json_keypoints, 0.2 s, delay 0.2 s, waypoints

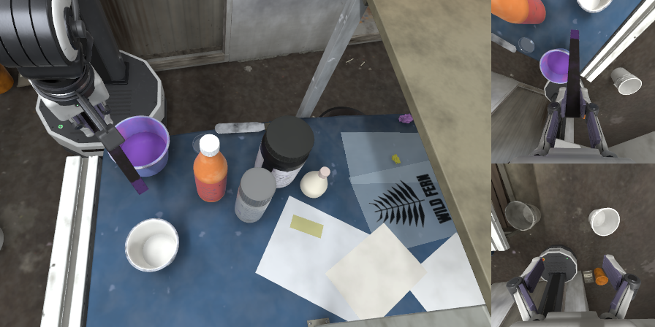R 680 -248 278, 0 0 -100, 0 -100 0, 96. L 640 298 279, -14 -9 -99, 55 -84 0, 21. Camera 926 480 718, -40 13 -91, 10 99 9
{"right": {"points": [680.4, -248.0, 398.5, 680.3, -190.2, 278.4, 680.2, -306.2, 278.6]}, "left": {"points": [657.2, 309.0, 397.2, 651.3, 281.0, 278.9, 629.1, 315.2, 279.0]}}

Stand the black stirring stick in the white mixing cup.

{"right": {"points": [679.9, -248.3, 399.1, 679.8, -190.4, 279.1, 679.7, -306.4, 279.2]}, "left": {"points": [716.9, 306.1, 344.0, 723.1, 298.1, 224.0, 714.0, 316.2, 224.0]}}
